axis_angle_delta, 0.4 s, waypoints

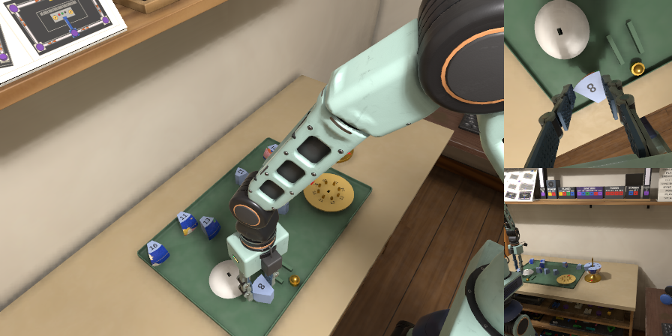R 416 164 94, 0 0 -100, -28 -96 0, 44. Base. Camera 198 425 791, 45 -53 -72, -78 -63 -3

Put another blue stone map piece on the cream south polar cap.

position: 1.8 -10.8 5.9; rotation: 0.00 0.01 1.00 26.9; gripper: 3.4
base: 0.0 0.0 0.0
